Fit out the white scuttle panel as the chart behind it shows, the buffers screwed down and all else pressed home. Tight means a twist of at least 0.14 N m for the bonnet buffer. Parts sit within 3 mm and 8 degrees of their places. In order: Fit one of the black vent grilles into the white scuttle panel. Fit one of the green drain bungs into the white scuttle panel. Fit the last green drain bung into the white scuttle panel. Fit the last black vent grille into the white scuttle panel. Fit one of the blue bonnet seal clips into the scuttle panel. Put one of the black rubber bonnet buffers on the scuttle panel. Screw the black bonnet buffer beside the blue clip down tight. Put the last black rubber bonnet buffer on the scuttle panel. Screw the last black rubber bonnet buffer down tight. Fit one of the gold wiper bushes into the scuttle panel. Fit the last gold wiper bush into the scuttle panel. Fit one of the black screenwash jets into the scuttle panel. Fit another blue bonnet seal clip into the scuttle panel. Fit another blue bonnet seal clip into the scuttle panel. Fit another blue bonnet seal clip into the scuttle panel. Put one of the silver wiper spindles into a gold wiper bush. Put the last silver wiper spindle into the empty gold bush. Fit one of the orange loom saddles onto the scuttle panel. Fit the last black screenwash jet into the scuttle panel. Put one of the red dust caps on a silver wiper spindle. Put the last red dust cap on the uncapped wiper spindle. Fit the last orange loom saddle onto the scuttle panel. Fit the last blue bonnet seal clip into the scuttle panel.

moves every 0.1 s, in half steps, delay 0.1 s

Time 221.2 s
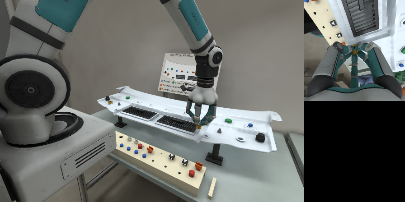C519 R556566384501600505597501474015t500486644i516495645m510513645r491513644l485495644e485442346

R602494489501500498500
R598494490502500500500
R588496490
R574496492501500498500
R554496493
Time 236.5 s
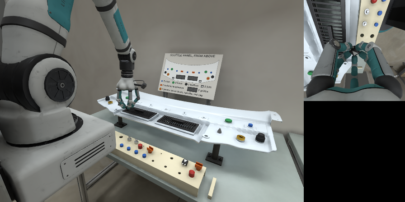C519 R465567435496600496405495471027t500477646i517494646m512517646r488517646l484495647e450436363

R440492573502424508500
R448492563502434508500
R458492547503448505500
R467494535503460503500
R477498524503472503500
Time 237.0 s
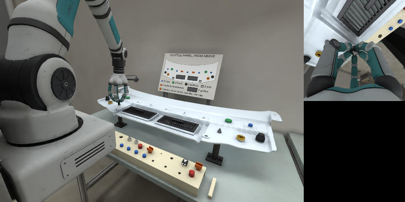C519 R451566451494600494436491423027t500477646i517494646m512516646r488517646l484495647e446442374

R487500514503484503500
R491500506500490502500
R491500504500492502500
R492504502502494501500
R493506498
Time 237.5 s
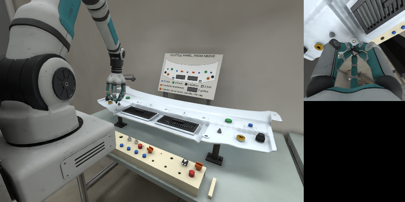C519 R448567454493600494445491417027t500477646i517494646m512516646r488517646l484495647e446443376

R497504497500500500500
R499500496
hold
hold
Rm493485491r507487493
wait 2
